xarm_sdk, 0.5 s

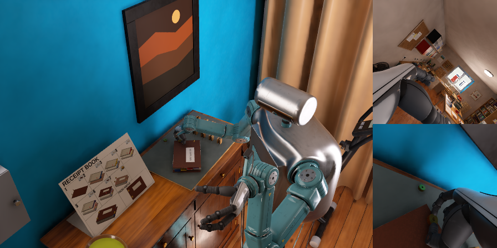R 338 -556 42, 0 0 -100, 19 -98 0, 6, tips 15 32 106, 25 61 108, 6 45 63. L 464 408 611, 99 -11 0, -11 -99 0, 96, tips 15 12 123, 21 -106 124, 4 -106 125. Base. Camera 621 1024 1339, -16 -79 -59, -97 22 -3
right.set_servo_cartesian([338.2, -555.5, 42.2, -180.0, -0.1, 10.9])
right.set_gripper_position(52)
right.move_thumb(14.8, 32.5, 106.2)
right.move_index(24.6, 61.2, 108.4)
right.move_middle(6.4, 45.5, 62.7)
left.set_servo_cartesian([464.3, 408.1, 611.1, 62.9, -89.9, 110.5])
left.set_gripper_position(850)
left.move_thumb(15.1, 12.0, 123.1)
left.move_index(21.2, -105.6, 124.3)
left.move_middle(4.1, -106.2, 125.3)
base.move(0.0, 0.0, 0.0)

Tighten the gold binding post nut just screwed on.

right.set_servo_cartesian([338.8, -556.9, 42.5, -180.0, -0.2, 18.0])
right.set_gripper_position(100)
right.move_thumb(14.1, 28.0, 107.6)
right.move_index(25.3, 65.0, 108.7)
right.move_middle(6.5, 45.5, 62.6)
left.set_servo_cartesian([464.8, 407.6, 611.1, 69.0, -89.9, 104.4])
base.move(0.1, 0.0, 0.0)
